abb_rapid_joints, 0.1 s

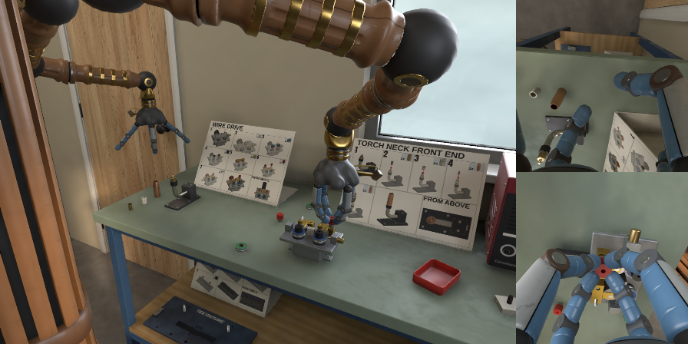R joints 42 77 -118 96 73 -65 -104, 641 -197 119, 0 0 -100, -97 25 0, 17, tips 0 -16 178, 18 -1 179, 0 20 178, -18 -1 179. L joints 101 70 -106 102 67 -79 -103, 451 655 168, 0 0 -100, 32 95 0, 50, tips 0 35 179, 146 0 157, 0 -35 179, -146 0 158. Torso joints 579. Base. Camera -91 -793 606, 57 74 -35, 79 -61 -1
T_ROB_R: MoveAbsJ [42.1,77.4,-117.7,96.4,72.9,-64.5,-104.1], vmax, fine, tool0;
T_ROB_R: g_MoveTo 16.7;
T_ROB_R: Set_thumb [0.0,-16.0,177.9];
T_ROB_R: Set_index [18.2,-0.5,178.6];
T_ROB_R: Set_middle [0.3,20.3,178.3];
T_ROB_R: Set_ring [-17.7,-0.5,178.6];
T_ROB_L: MoveAbsJ [100.7,70.0,-105.7,101.7,67.0,-79.4,-102.5], vmax, fine, tool0;
T_ROB_L: g_MoveTo 50.4;
T_ROB_L: Set_thumb [0.0,34.9,179.2];
T_ROB_L: Set_index [146.2,0.0,157.5];
T_ROB_L: Set_middle [0.0,-35.1,178.6];
T_ROB_L: Set_ring [-145.6,0.0,157.7];
Set_torso [579.3];
Set_base [0.0,0.0,0.0];

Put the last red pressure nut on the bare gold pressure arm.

T_ROB_R: MoveAbsJ [43.0,75.2,-115.8,96.2,71.1,-66.8,-81.4], vmax, fine, tool0;
T_ROB_R: g_MoveTo 1.7;
T_ROB_R: Set_thumb [0.0,-3.0,169.9];
T_ROB_R: Set_index [-3.8,0.5,165.6];
T_ROB_R: Set_middle [-0.7,-0.7,166.4];
T_ROB_R: Set_ring [4.3,-0.5,165.6];
T_ROB_L: MoveAbsJ [100.7,69.9,-105.9,101.5,66.9,-79.2,-102.6], vmax, fine, tool0;
T_ROB_L: g_MoveTo 50.1;
T_ROB_L: Set_thumb [0.0,34.9,178.6];
T_ROB_L: Set_index [145.4,0.0,157.4];
T_ROB_L: Set_middle [0.4,-35.6,179.3];
T_ROB_L: Set_ring [-145.5,0.0,157.8];
Set_torso [581.7];
Set_base [0.1,-0.1,0.0];
